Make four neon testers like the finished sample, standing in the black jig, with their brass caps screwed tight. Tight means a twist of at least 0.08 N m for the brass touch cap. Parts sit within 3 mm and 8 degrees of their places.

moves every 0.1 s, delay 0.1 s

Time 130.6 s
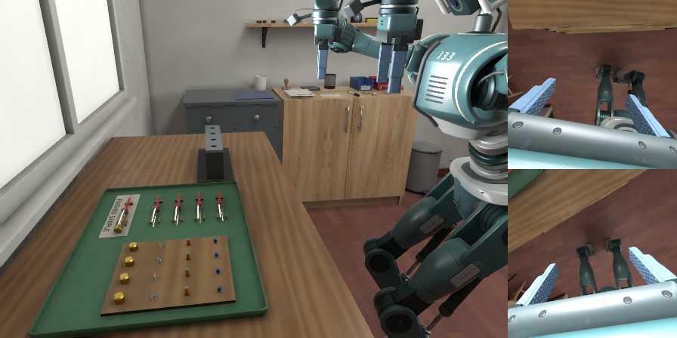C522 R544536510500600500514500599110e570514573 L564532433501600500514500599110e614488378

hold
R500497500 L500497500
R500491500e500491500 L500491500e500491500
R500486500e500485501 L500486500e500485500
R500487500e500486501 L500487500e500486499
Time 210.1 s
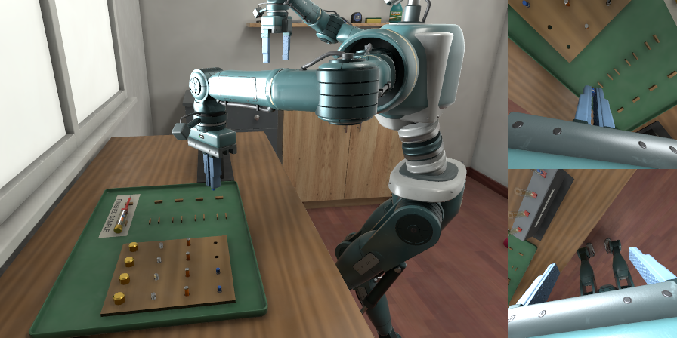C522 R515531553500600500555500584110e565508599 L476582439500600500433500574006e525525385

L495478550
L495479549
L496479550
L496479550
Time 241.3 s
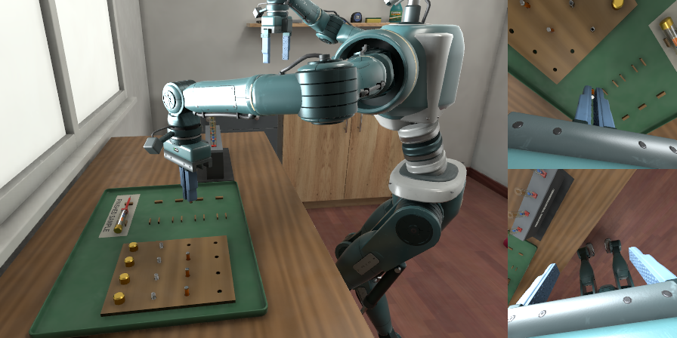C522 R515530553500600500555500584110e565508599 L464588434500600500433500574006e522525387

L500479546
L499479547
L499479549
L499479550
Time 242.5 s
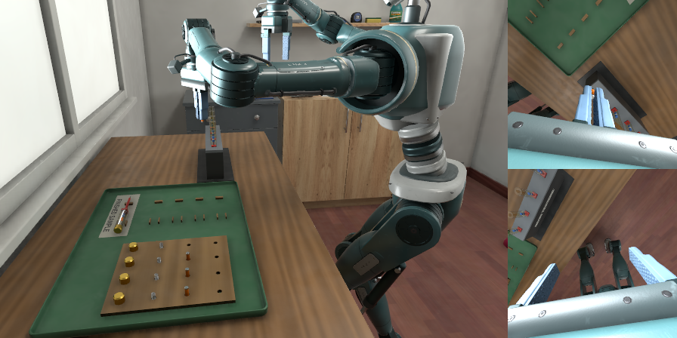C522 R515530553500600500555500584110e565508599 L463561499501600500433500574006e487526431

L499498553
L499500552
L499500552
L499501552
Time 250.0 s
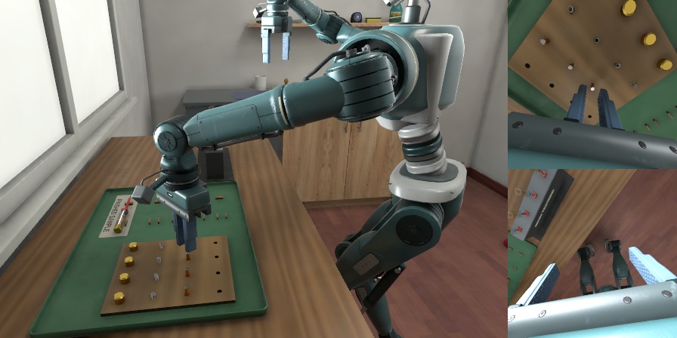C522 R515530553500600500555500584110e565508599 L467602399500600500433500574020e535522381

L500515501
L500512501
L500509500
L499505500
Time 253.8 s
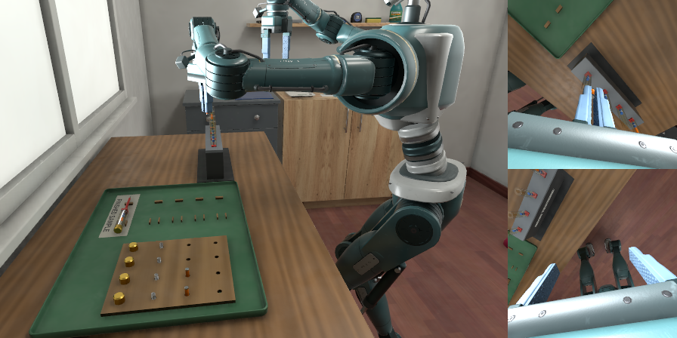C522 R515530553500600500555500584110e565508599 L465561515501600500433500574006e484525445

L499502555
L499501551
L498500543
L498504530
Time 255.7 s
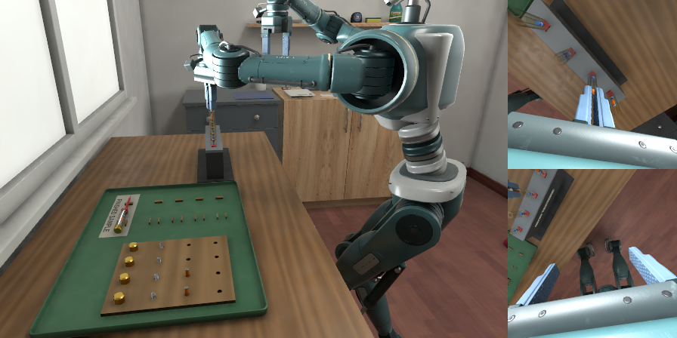C522 R515530553500600500555500584110e565508599 L464567541500600501433500574006e485526471

hold
hold
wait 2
L500500500500500500515
L500500500500500500508
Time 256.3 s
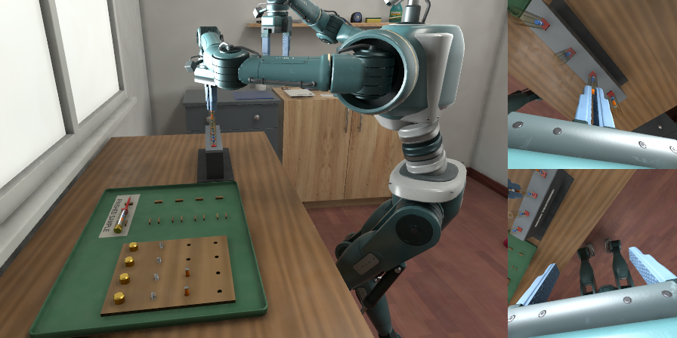C522 R515530553500600500555500584110e565508599 L464568541500600501433500574006e485526471

hold
hold
L500497499
L501489498
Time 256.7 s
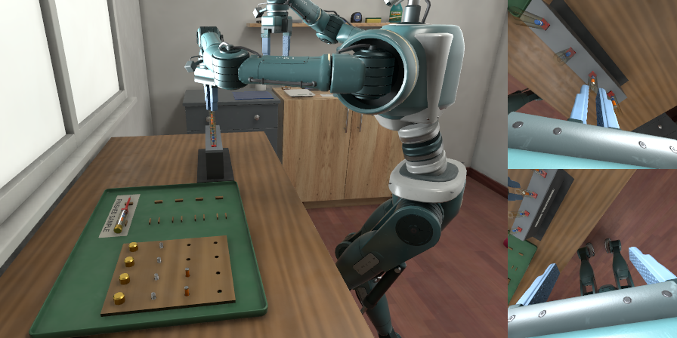C522 R515531553500600500555500584110e565508599 L464567541500600500433500574014e485526471

L501485491500500500506
L500488480
L500492466
L500496454
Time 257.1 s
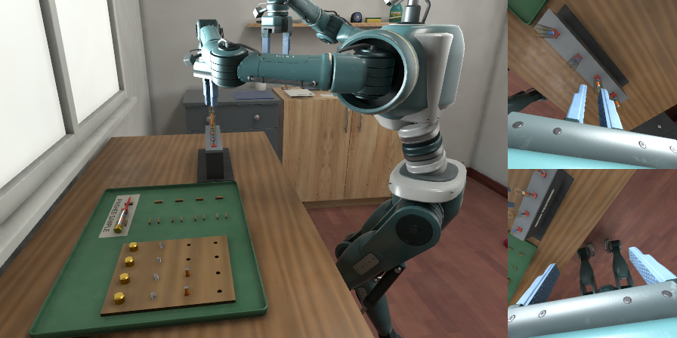C522 R515531553500600500555500584110e565508599 L465562533500600501433500574020e484524462

L501499447e499493447
L501499445e503493445
L501498445e507499447
L501499445e511501448
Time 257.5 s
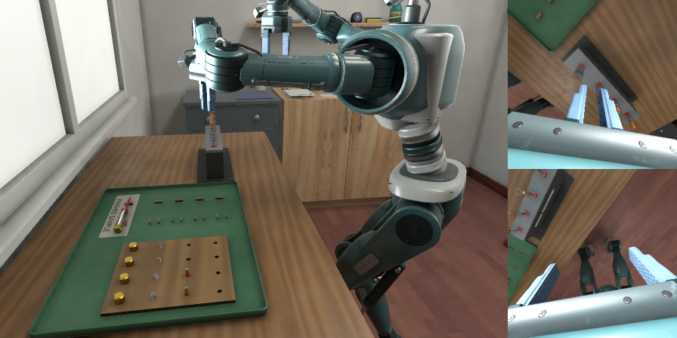C522 R515530553500600500555500584110e565508599 L465561509500600501433499574020e485523438

L500501446e514503451
L500504446
L501508448
L503513447
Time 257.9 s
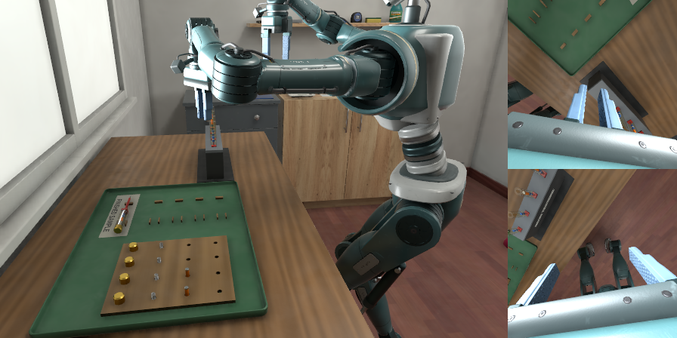C522 R515530553500600500555500584110e565508599 L465563485500600501433499574020e493525417

L504515449
L503515449
L501516448
L501516448
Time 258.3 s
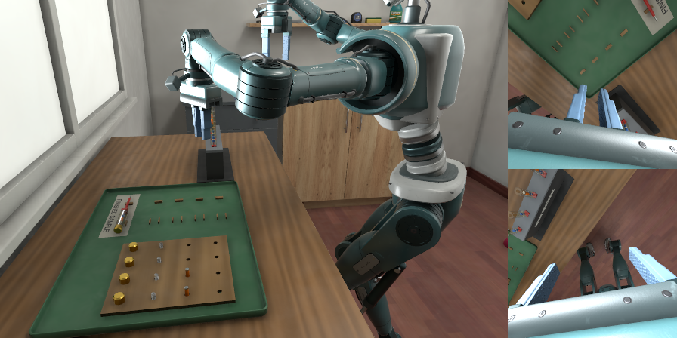C522 R515530553500600500555500584110e565508599 L467570462500600501433499574020e506527400

L501517447
L500517448
L499518448
L500518449
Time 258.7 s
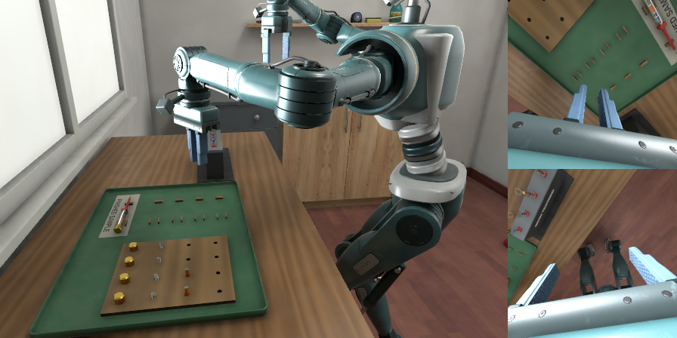C522 R515530553500600500555500584110e565508599 L467578439500600501433500574020e522526387

L501518450
L500518449500500500500
L500518449
L500517449
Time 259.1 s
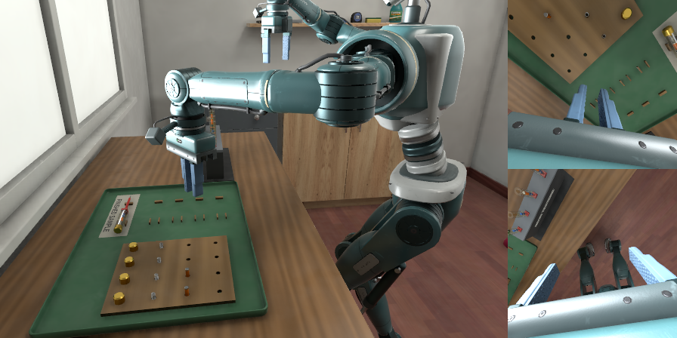C522 R515530553500600500555500584110e565508599 L467586416500600501433500574020e534524382

L500517451e516500494
L501519450e515501495
L502518454e510499497
L502515462e507499498
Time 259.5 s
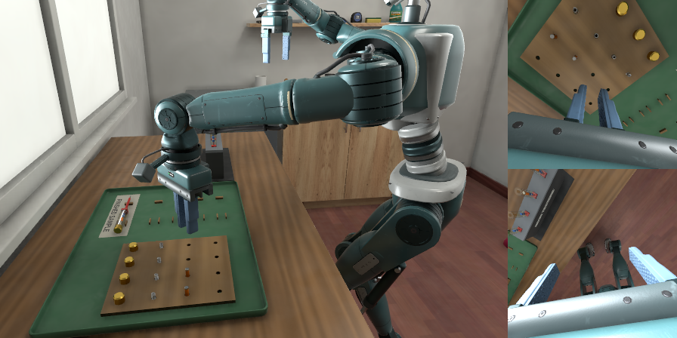C522 R515531553500600500555500584110e565508599 L468594395501600501433499574020e540523380

L501513474e502502499
L500514485
L500513493
L500508498
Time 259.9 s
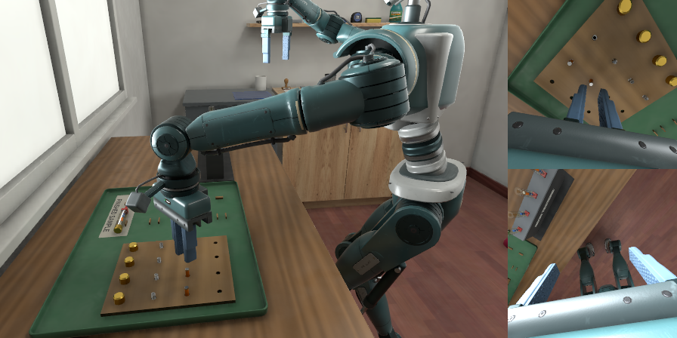C522 R515530553500600500555500584110e565508599 L468600387500600501433500574020e540524380

L500504500
hold
hold
hold
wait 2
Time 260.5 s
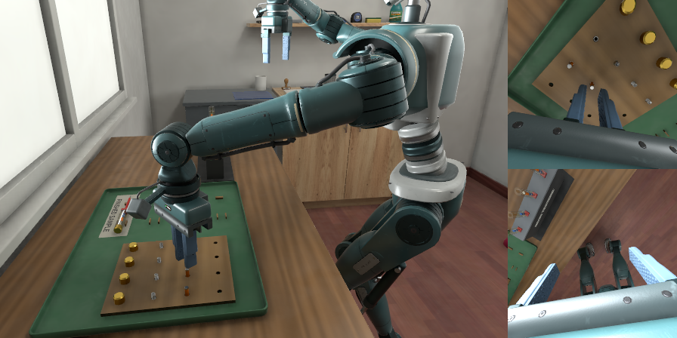C522 R515530553500600500555500584110e565508599 L468601387500600501433500574020e540524380

L500506500
L500512500
L500513500
L501512499
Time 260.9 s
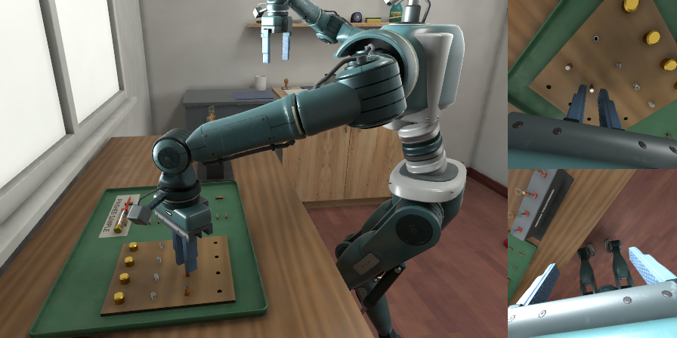C522 R515531553500600500555500584110e565508599 L469605387500600501433500574020e539524380

L500509499
L499505500
L499502500
hold
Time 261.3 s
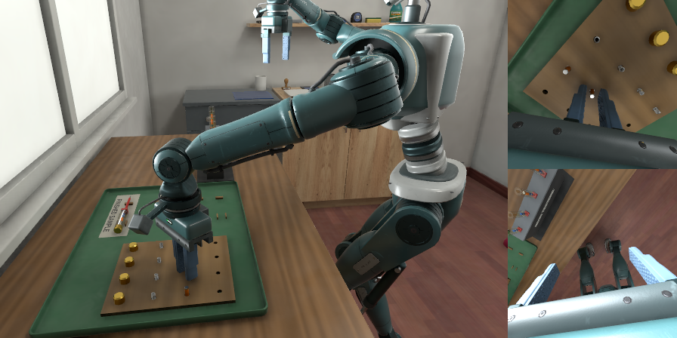C522 R515530553500600500555500584110e565508599 L468607387500600501433500574020e538524380

hold
L500500500500500500480
hold
hold
hold
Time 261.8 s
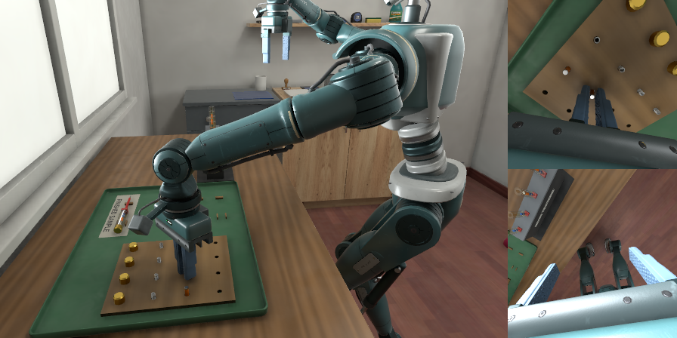C522 R515530553500600500555500584110e565508599 L468607387500600501433500574006e538524380

L500499500
L500493500
L500486502
L501478508
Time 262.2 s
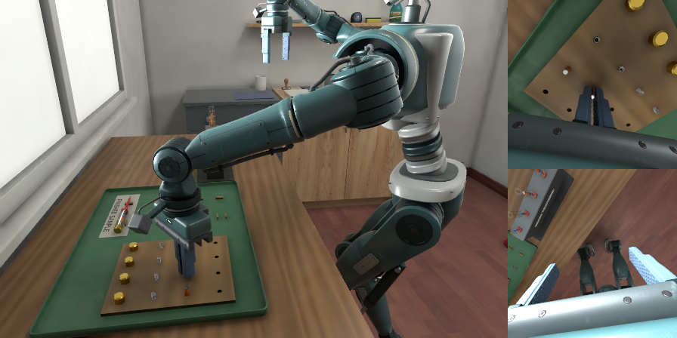C522 R515531553500600500555500584110e565508599 L468605387500600501433500574006e539524380

L500473516
L499476528
L499481540e496503501
L500482547e490505503
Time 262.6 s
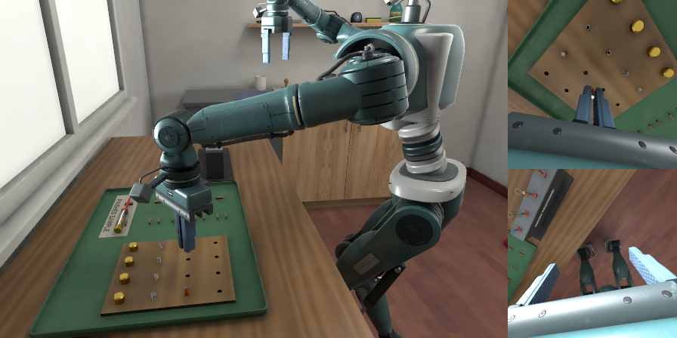C522 R515530553500600500555500584110e565508599 L468595396500600501433500574006e539523380

L500481549
L500482550
L499483550
L499483550
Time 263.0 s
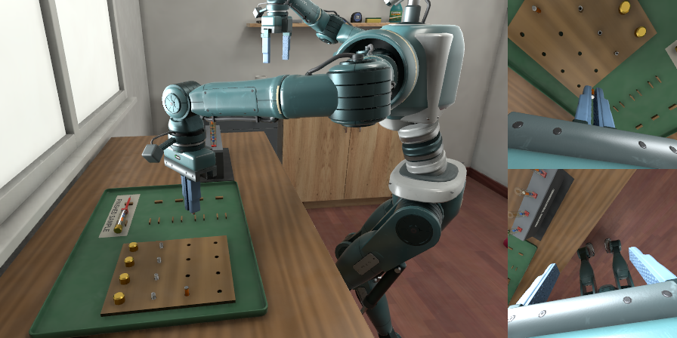C522 R515530553500600500555500584110e565508599 L468587418500600500433500574006e532524382

L499482550
L499483550
L499483551
L500483550
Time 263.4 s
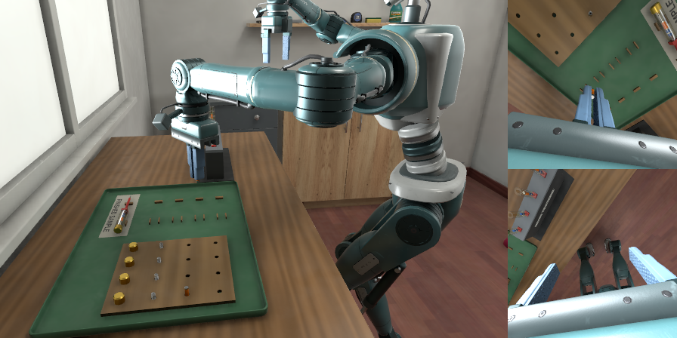C522 R515530553500600500555500584110e565508599 L467579440500600500433500574006e519526389

L500482550
L500482549
L500481551
Re500500500 L500481550e469496535
